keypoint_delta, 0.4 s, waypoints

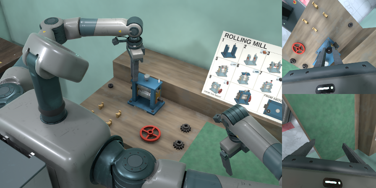R 388 890 691, 33 94 9, 82 -33 48, 120. L -21 843 1149, 0 100 0, -26 0 96, 27. Base. Camera 1008, 1 64 77, 100 -1 0

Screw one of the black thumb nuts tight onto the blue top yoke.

R500500500 L500499503508500474492500525 B500500500
